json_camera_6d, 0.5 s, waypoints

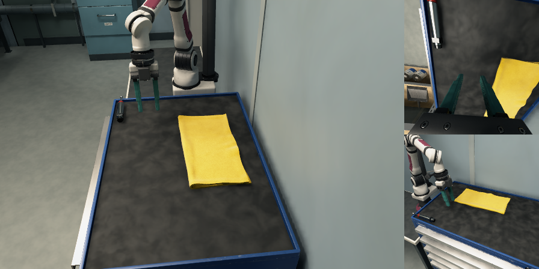R -164 -85 1005, 4 88 47, 99 -10 11, 40. Camera 1585, 0 -80 -61
{"arm": {"position": [-0.164, -0.085, 1.005], "rotation": [-0.149, -0.460, 0.875, 0.988, -0.104, 0.114], "gripper": 0.040}}

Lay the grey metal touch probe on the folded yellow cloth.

{"arm": {"position": [-0.268, -0.120, 1.082], "rotation": [-0.155, -0.595, 0.789, 0.988, -0.100, 0.119], "gripper": 0.040}}
